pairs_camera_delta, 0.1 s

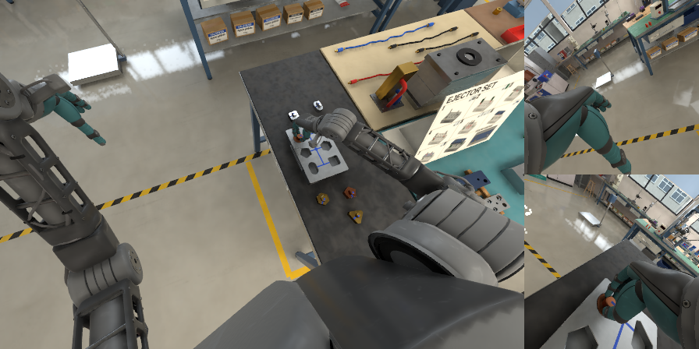R 154 -158 719, 0 31 95, -54 -80 26, 17, tips 15 30 124, 24 61 125, 6 62 125, -11 43 56. L -408 -123 417, 0 31 95, 59 77 -25, 96, tips 15 12 123, 21 -106 124, 4 -106 125, -13 -107 122. Base. Camera 685, 0 -31 -95

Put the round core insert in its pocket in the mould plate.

R: position x=+0 y=+0 z=+0 grip=+6 thumb thumb_x=+0 thumb_y=-4 thumb_z=+0 index index_x=+0 index_y=+4 index_z=+0 middle middle_x=+0 middle_y=+4 middle_z=+0 ring ring_x=+0 ring_y=+0 ring_z=+0 | L: position x=+0 y=+0 z=+0 | base forward=+0 left=+0 turn_left=+0.0
